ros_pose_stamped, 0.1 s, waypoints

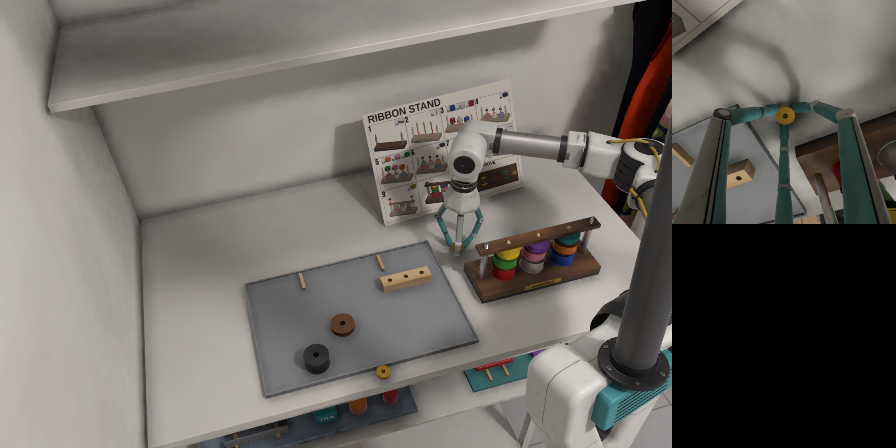R 596 -184 14, 0 0 -100, -93 -36 0, 26, tips 0 -16 200, 18 11 200, -18 11 200. Base. Camera -201 530 1133, 65 -31 -70, -49 -87 -7
pose: {position: {x: 0.5964, y: -0.1842, z: 0.0136}, orientation: {x: -0.823, y: 0.568, z: 0.001, w: 0.002}}
gripper: {position: 0.0263}
thumb: {thumb_x: 0.0000, thumb_y: -0.0165, thumb_z: 0.2001}
index: {index_x: 0.0181, index_y: 0.0109, index_z: 0.1998}
middle: {middle_x: -0.0181, middle_y: 0.0109, middle_z: 0.1999}
base: {forward: 0.0000, left: 0.0000, turn_left: 0.000}

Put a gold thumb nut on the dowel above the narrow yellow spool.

pose: {position: {x: 0.5949, y: -0.1839, z: 0.0499}, orientation: {x: -0.849, y: 0.528, z: 0.002, w: 0.002}}
gripper: {position: 0.0090}
thumb: {thumb_x: 0.0000, thumb_y: -0.0017, thumb_z: 0.1936}
index: {index_x: -0.0012, index_y: -0.0005, index_z: 0.1918}
middle: {middle_x: 0.0012, middle_y: -0.0006, middle_z: 0.1918}
